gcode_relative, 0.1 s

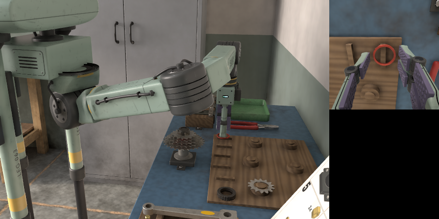R 587 267 37, 0 0 -100, -15 99 0, 49. Base. Camera 733 -738 459, -31 89 -34, 95 32 0

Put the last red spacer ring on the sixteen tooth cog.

G91 G1 X0.2 Y-0.2 Z-0.8
